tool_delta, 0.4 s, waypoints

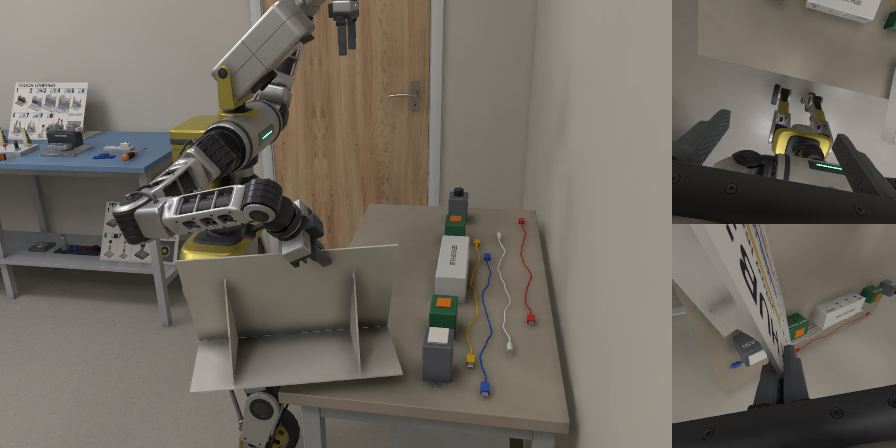R -43 534 1151, 46 75 47, -8 -49 87, 3. L 22 222 1791, 0 100 0, -22 0 -98, 110. Base. Camera 806, -1 37 93, 100 4 0

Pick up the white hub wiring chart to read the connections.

R513463468520478536497 L500500500 B500500499
